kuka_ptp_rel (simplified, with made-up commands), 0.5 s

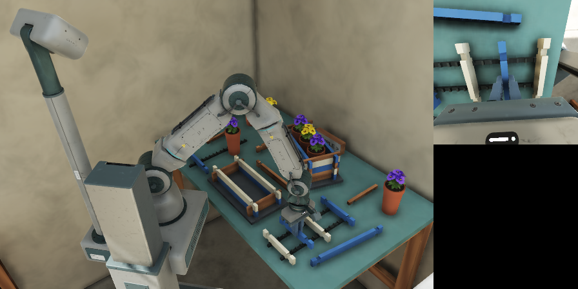R joints 72 43 -10 114 17 24 37, 134 -451 834, 0 0 -100, -74 67 0, 11. Torso joints 559. Base. Camera -830 -495 1913, 77 24 -59, 24 -97 -9

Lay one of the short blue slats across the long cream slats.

PTP_REL {A1 -0.66, A2 -7.34, A3 2.49, A4 2.81, A5 -7.26, A6 3.85, A7 -10.89}
GRIP(6.1)
